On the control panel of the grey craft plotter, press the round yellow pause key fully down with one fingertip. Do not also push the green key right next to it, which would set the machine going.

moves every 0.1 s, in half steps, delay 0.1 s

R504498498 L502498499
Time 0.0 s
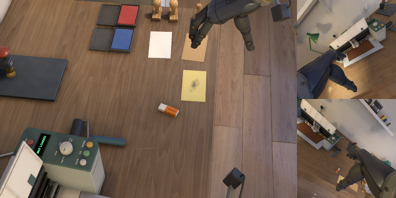C551 R532671425500600500401500514096t515488623i521606624m504606625r487607622l472604602e592683450 L502694317500600500599500486096t515512623i521394624m504394625r487393622l472396602e559711301

Rt507504501i500503499m500501500
R501498497t537526501i501509496m500509499r500504499
Rt557557487i503525486m500522495r499513495l497504497 L503500496
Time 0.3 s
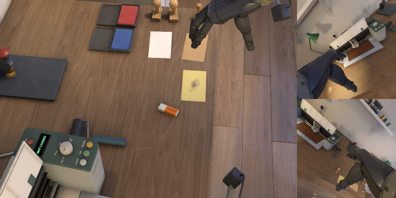C551 R532671425500600500401500514096t521491624i521607624m504607625r487607622l472604602e592683450 L502694318500600500599500486096t515512623i521394624m504394625r487393622l472396602e559711301

Rt548581466i505530479m500538483r497528485l494509493
Rt508586454i504527478m500534480r496530480l490516486
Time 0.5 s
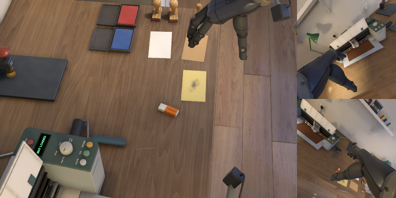C551 R532671425500600500401500514088t554514623i522616620m504617624r487612620l471605602e592683450 L502694317500600500599500486096t515512623i521394624m504394625r487393622l472396602e559711301

Rt485559465i503515485m501521484r496520485l491516485
Ri501505495r498509492l495507493
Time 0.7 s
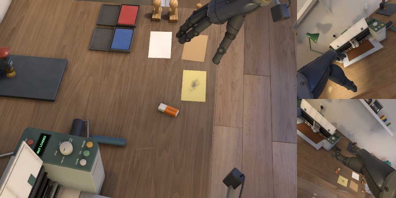C551 R532671425500600500401500514052t579573592i525635606m504645610r485634608l466612597e592683450 L502694317500600500599500486096t515512623i521394624m504394625r487393622l472396602e559711301

Rt488508497i499499501m500501499l498502497
Rt495494506i493476518m499479514r500489509l499498501
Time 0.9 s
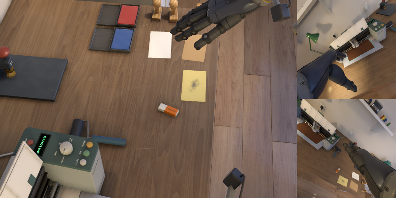C551 R532671425500600500401500514032t563599577i526640602m505652604r483642600l462620589e592683450 L502694317500600500599500486096t515512623i521394624m504394625r487393622l472396602e559711301

Rt493479512i491442526m499426518r503445521l502477513
Rt484465511i493423518m501400483r506408496l510438506
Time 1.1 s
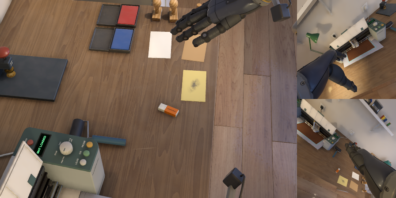C551 R532671425500600500401500514024t558600578i523632609m504646609r483640603l461617592e592683450 L502694317500600500599500486096t515512623i521394624m504394625r487393622l472396602e559711301

Rt471457500i498442504m503424454r507417456l515426475
Rt473465493i500472497m502469457r504458449l511452455
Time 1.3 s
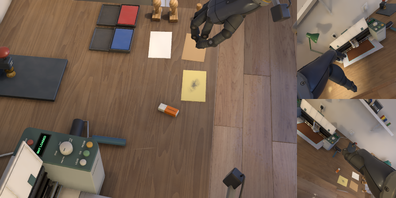C551 R532671425500600500401500514000t550581588i516580629m504574618r486582619l466587606e592683450 L502694317500600500599500486096t515512623i521394624m504394625r487393622l472396602e559711301

Rt482478494i500494499l507485468
Rt493492496i500496499m500499495l503499489
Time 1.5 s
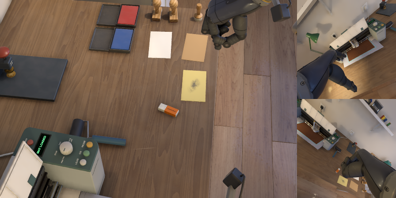C551 R532671425500600500401500514000t531555585i517552626m506544580r490540576l475539574e592683450 L502694317500600500599500486096t515512623i521394624m504394625r487393622l472396602e559711301

Rt496498497i500496499m500500498r500500497l501500495
R491506496501500502500t497498498i500496499e504500503
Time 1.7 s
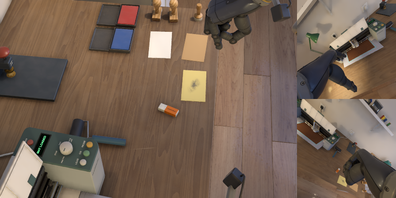C551 R532671425500600500401500514000t524546583i517552626m506544576r490540568l477538563e592683450 L502694317500600500599500486096t515512623i521394624m504394625r487393622l472396602e559711301

R472516489501500506500t499499499e506504504
R447530484502498508500t499499499e511500508
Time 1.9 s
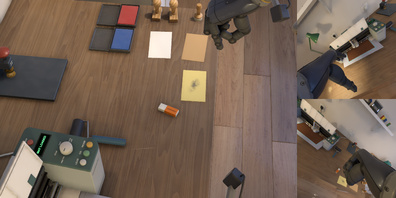C551 R530672425499600500401499514000t522545581i517549625m506544575r490540567l478538560e593683450 L502694317500600500599500486096t515512623i521394624m504394625r487393622l472396602e559711301

R427544478502498513500e505510502
R417552477501500515500e488528486
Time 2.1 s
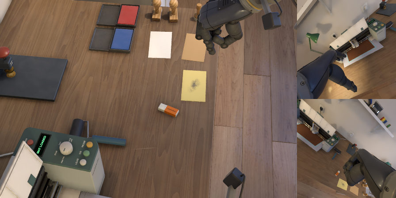C551 R525675423497600501401497513000t522545581i517548625m506544574r490540566l478538559e594682451 L502694317500600500599500486096t515512623i521394624m504394625r487393622l472396602e559711301

R413554474502498517500e479536477
R411556473502498517500e475546468
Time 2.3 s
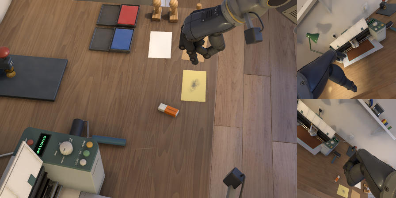C551 R516680421492600501401492513000t521544580i517548625m506544574r490540566l478538559e593685450 L502694317500600500599500486096t515512623i521394624m504394625r487393622l472396602e559711301

R413556474502498517500e472546462
R416558475502498517500e478542464
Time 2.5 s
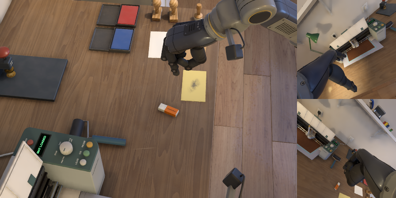C551 R506686419486599501402486512000t521544580i517548625m506544574r490540566l478538559e590689447 L502694317500600500599500486096t515512623i521394624m504394625r487393622l472396602e559711301

R416560475502498517500e479536466
R416560475502498517500e480532465
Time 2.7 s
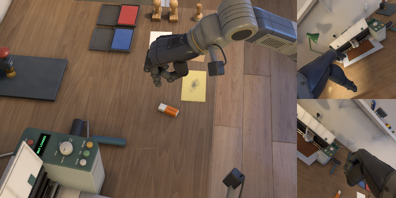C551 R496693416481598502403481511000t521544580i517548625m506544574r490540566l478538559e588694443 L502694317500600500599500486096t515512623i521394624m504394625r487393622l472396602e559711301

R419562476502500517500e479530463
R420566478504500516500e481528462
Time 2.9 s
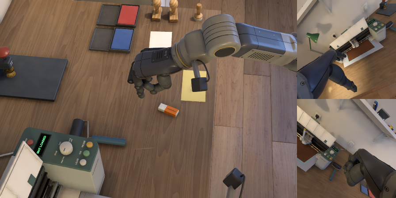C551 R487699414475597502404475511000t521544580i517548625m506544574r490540566l478538559e585697439 L502694317500600500599500486096t515512623i521394624m504394625r487393622l472396602e559711301

R421570477502498517500e480528461
R428566478502498517500e482524460
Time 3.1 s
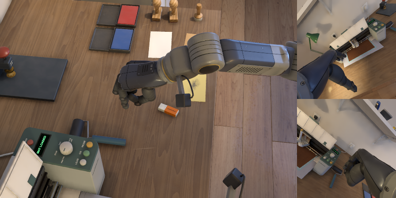C551 R477707411470595503405470510000t521544580i517548625m506544574r490540566l478538559e583700435 L502694317500600500599500486096t515512623i521394624m504394625r487393622l472396602e559711301

R437564480504500516500e483520462
R450554485502500513500
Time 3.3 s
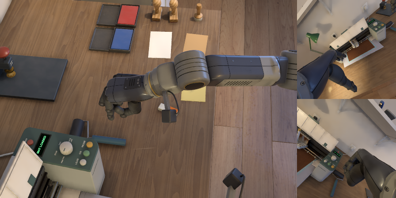C551 R469714409465594503407465509000t521544580i517548625m506544574r490540566l478538559e581702431 L502694317500600500599500486096t515512623i521394624m504394625r487393622l472396602e559711301

R465542488500498509500
R481522494
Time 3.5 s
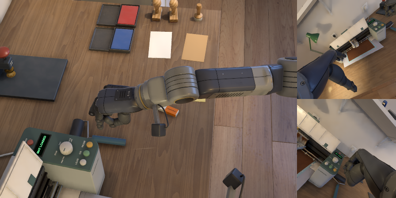C551 R462722407460592504409460509000t521544580i517548625m506544574r490540566l478538559e579704427 L502694317500600500599500486096t515512623i521394624m504394625r487393622l472396602e559711301

R494508496500500504500
hold
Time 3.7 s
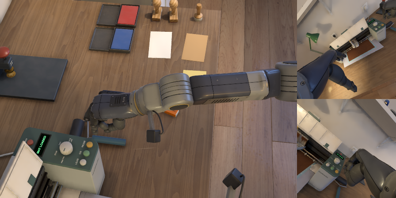C551 R460724407459591504409459508000t521544580i517548625m506544574r490540566l478538559e579704426 L502694317500600500599500486096t515512623i521394624m504394625r487393622l472396602e559711301

hold
R504498498
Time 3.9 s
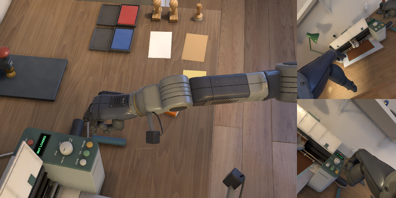C551 R460724407458591504410458508000t521544580i517548625m506544574r490540566l478538559e579705426 L502694317500600500599500486096t515512623i521394624m504394625r487393622l472396602e559711301

hold
R500502500
R491512500
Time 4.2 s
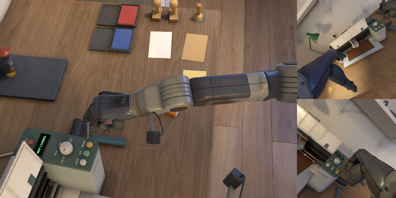C551 R460724407458591504410458508000t521544580i517548625m506544574r490540566l478538559e579705426 L502694317500600500599500486096t515512623i521394624m504394625r487393622l472396602e559711301

R485522501
R483534502
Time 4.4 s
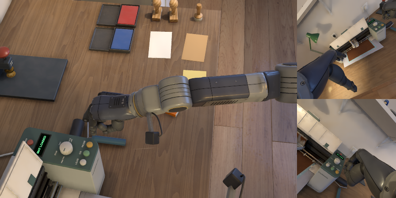C551 R459725407458591504410458508000t521544580i517548625m506544574r490540566l478538559e578705425 L502694317500600500599500486096t515512623i521394624m504394625r487393622l472396602e559711301

R485540501
R491540500
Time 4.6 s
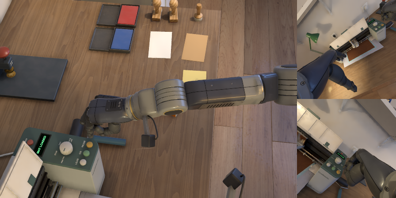C551 R456730407458591503410458508000t521544580i517548625m506544574r490540566l478538559e577705422 L502694317500600500599500486096t515512623i521394624m504394625r487393622l472396602e559711301

R498532501
R502524499
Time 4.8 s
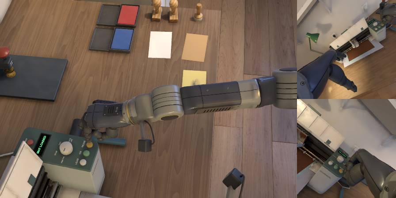C551 R455734407458591504410458508000t521544580i517548625m506544574r490540566l478538559e577706421 L502694317500600500599500486096t515512623i521394624m504394625r487393622l472396602e559711301

R501518497
R502518499
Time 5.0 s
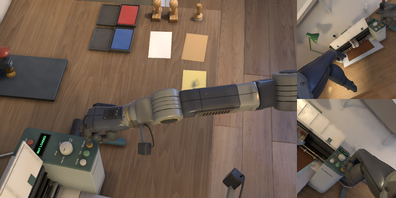C551 R455736407458591504410458508000t521544580i517548625m506544574r490540566l478538559e577706421 L502694317500600500599500486096t515512623i521394624m504394625r487393622l472396602e559711301

R504516500
R504516500
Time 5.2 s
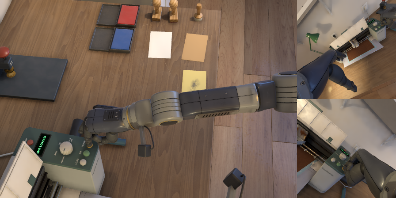C551 R455737407457590504410457508000t521544580i517548624m506544574r490540566l478538559e577707420 L502694317500600500599500486096t515512623i521394624m504394625r487393622l472396602e559711301

Ri500499500
hold
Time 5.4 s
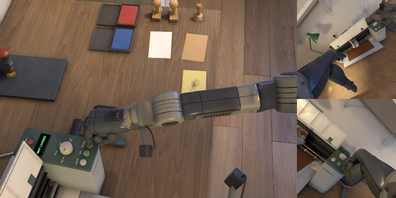C551 R455738407457590503410457508000t521544580i517549625m506544574r490540566l478538559e577707420 L502694317500600500599500486096t515512623i521394624m504394625r487393622l472396602e559711301

hold
R504494500
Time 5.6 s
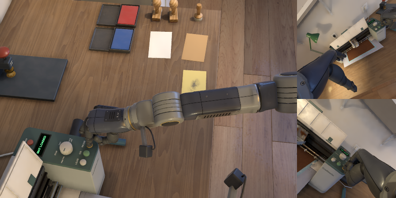C551 R455738407457590503410457508000t521544580i517548625m506544574r490540566l478538559e577707420 L502694317500600500599500486096t515512623i521394624m504394625r487393622l472396602e559711301

R506472499
R515438499e501482520
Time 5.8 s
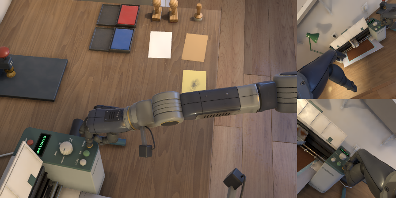C551 R455737407458591503410458508000t521544580i517548625m506544574r490540566l478538559e577706421 L502694317501600500599500486096t515512623i521394624m504394625r487393622l472396602e559711301

R528414497e505480529
R545412496e512488532
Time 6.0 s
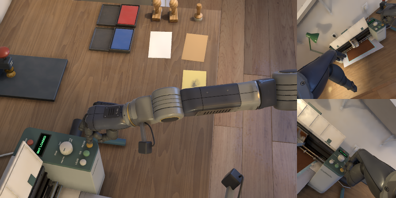C551 R457729407458591504410458508000t521544580i517547624m506544574r490540566l478538559e578705424 L501694317501600500599499486096t515512623i521394624m504394625r487393622l472396602e559711301

R555422493e518496531
R561438492
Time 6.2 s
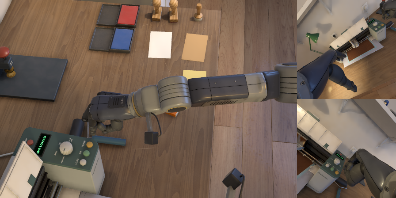C551 R462720407458590504410457508000t521544580i517547624m506544574r490540566l478538559e580705428 L502694317500600500599500486096t515512623i521394624m504394625r487393622l472396602e559711301

R559452493
R551468495
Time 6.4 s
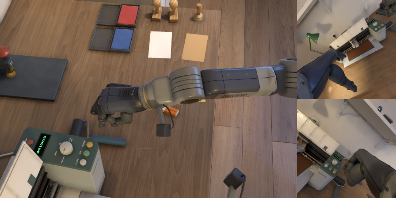C551 R467715406457590504410457508000t521544580i517547624m506544574r490540566l478538559e582705430 L502694317500600500599500486096t515512623i521394624m504394625r487393622l472396602e559711301

R538478496
R522490496
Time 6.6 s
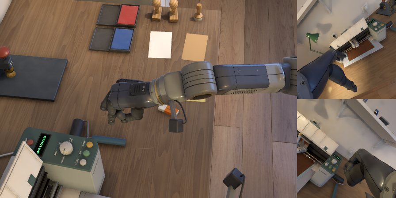C551 R472711406457590504410457508000t521544580i517547624m506544574r490540566l478538559e584706432 L502694317500600500599500486096t515512623i521394624m504394625r487393622l472396602e559711301

hold
hold
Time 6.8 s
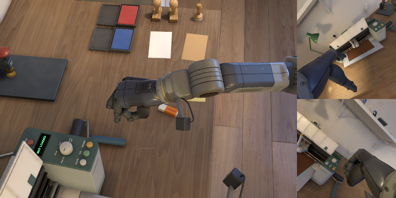C551 R475710405458591504410458508000t521544580i517547624m506544574r490540566l478538559e585707433 L502694317500600500599500486096t515512623i521394624m504394625r487393622l472396602e559711301

R502498499
hold
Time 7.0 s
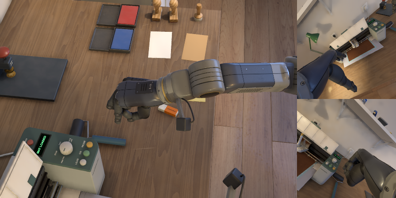C551 R475710405458591504410458508000t521544580i517547624m506544574r490540566l478538559e585707433 L502694317500600500599500486096t515512623i521394624m504394625r487393622l472396602e559711301

hold
R504496498
R504496498
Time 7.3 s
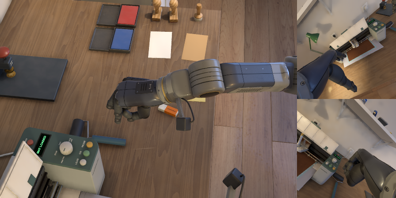C551 R475710405458591504410458508000t521544580i517547624m506544574r490540566l478538559e585707433 L502694317500600500599500486096t515512623i521394624m504394625r487393622l472396602e559711301

hold
hold
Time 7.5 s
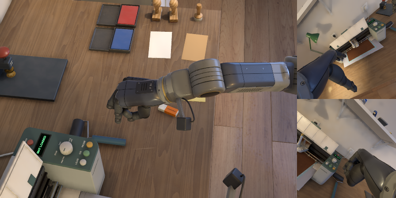C551 R475710405458591504410458508000t521544580i517547624m506544574r490540566l478538559e585707433 L502694317500600500599500486096t515512623i521394624m504394625r487393622l472396602e559711301

Rt500500502i499504501
Rt499499516i498518504m500501511r500499505l500500501
Rt497482537i498537504m499511532r499501524l501497514
Rt495454540i503550500m498541546r498527549l499511539
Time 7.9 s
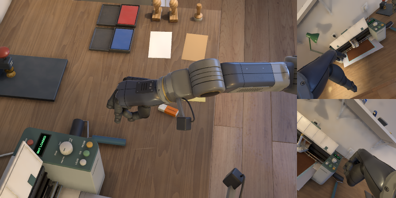C551 R475710405458591504410458508000t521544585i517551626m506543577r490540568l478538560e585707433 L502694317500600500599500486096t515512623i521394624m504394625r487393622l472396602e559711301

Rt496451525i505542497m498554537r497554548l495544546
Rt498464506i503521497m499542516r498562526l494566525
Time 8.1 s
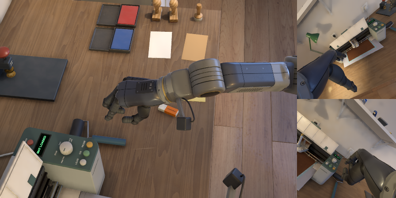C551 R475710405458591504410458508050t517514624i518588628m504569619r489553609l477541591e585707433 L502694317500600500599500486096t515512623i521394624m504394625r487393622l472396602e559711301

Rt499484498i502510497m500522501r500534506l497548503
Rt499493498m500512499r500516498l499524493
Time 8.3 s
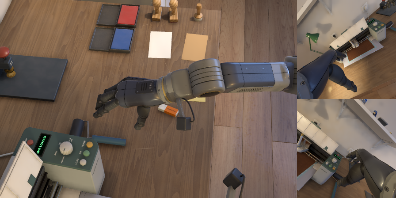C551 R475710405458591504410458508088t516495625i520601626m504594626r487589624l474579610e585707433 L502694317500600500599500486096t515512623i521394624m504394625r487393622l472396602e559711301

Rr500507498l499509496
hold
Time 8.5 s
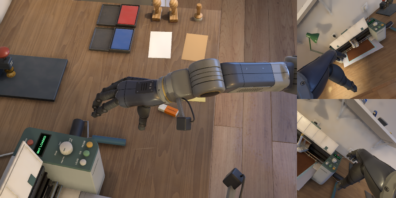C551 R475710405458591504410458508096t515489623i520604625m504602625r488601623l473600605e585707433 L502694317500600500599500486096t515512623i521394624m504394625r487393622l472396602e559711301

hold
hold
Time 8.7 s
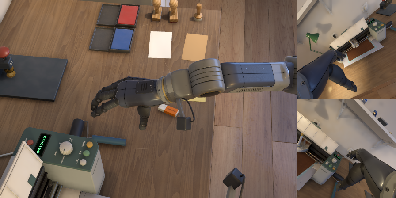C551 R475710405458591504410458508096t515488623i521605624m504606625r487606622l472604603e585707433 L502694317500600500599500486096t515512623i521394624m504394625r487393622l472396602e559711301

hold
hold
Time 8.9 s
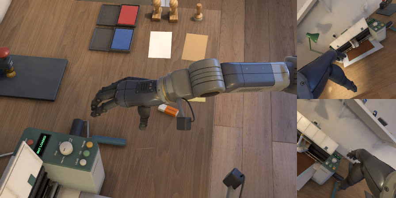C551 R475710405458591504410458508096t515488623i521605624m504606625r487606621l472604603e585707433 L502694317500600500599500486096t515512623i521394624m504394625r487393622l472396602e559711301

hold
hold
